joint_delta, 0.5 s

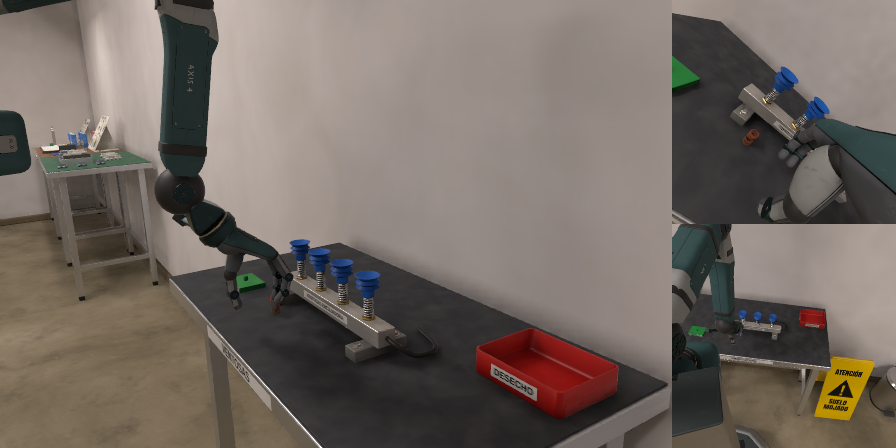R joints 27 64 126 -46 0, 434 -173 62, 0 0 -100, 89 -45 0, 55, tips 15 12 124, 21 82 125, 4 81 125. Torso joints 867. Base. Camera -180 -852 415, 76 61 -24, 62 -79 -4

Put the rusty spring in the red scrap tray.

R436561441395500483t500508500i500490500m500490500
